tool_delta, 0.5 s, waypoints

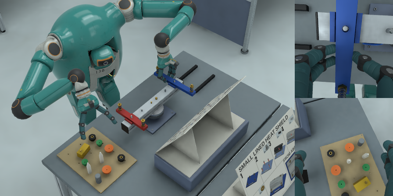R -241 1330 1086, 35 76 -54, -85 1 -53, 126, tips 0 -75 146, 12 74 147, -12 74 147. L 64 1433 1492, 12 99 -6, -67 4 -74, 21, tips 0 20 144, 12 -19 146, -12 -18 146. Base. Camera 1560, -2 73 69, 100 3 0

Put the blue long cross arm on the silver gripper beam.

R500500500t500500500i500500500m500500500 L500500500500500500512t500507500i500492500m500492500 B500500500
